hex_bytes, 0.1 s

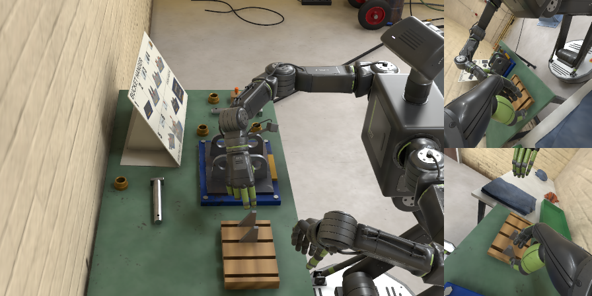R 113 1107 1206, 17 98 -1, 2 -1 -100, 28, tips 15 25 124, 23 68 125, 6 68 125, -10 40 66, -21 39 59. L 239 1036 934, -22 98 0, -8 -2 -100, 27, tips 15 -26 124, 21 -68 125, 4 -68 125, -13 -68 121, -27 -70 109. Base. Camera 2072, 2 61 79, 100 -3 0

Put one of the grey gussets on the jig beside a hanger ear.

7F983281980F8007EFB5E800800800800800800800800800800800800800800800800800800800800800B92800800800800800800800800800800800800800800800800800800
